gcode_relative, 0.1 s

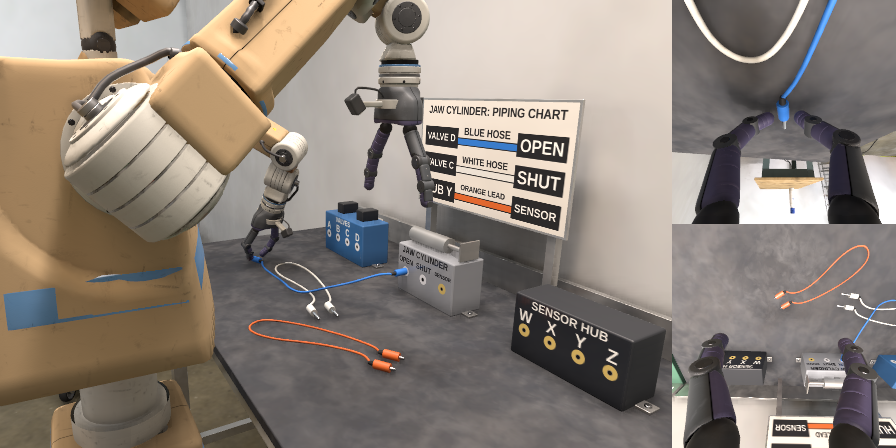R 404 -67 290, 0 0 -100, 0 100 0, 126, tips 0 -74 146, 0 74 147. L 384 510 26, -14 41 -90, -94 -33 0, 23, tips 0 20 146, 0 -19 147. Base. Camera -28 -675 426, 46 85 -25, 88 -48 1

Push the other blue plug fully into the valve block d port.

T2 G91 G1 X0.9 Y0.5 Z-2.6 A-0.1 B0.1 C0.4 S23.0
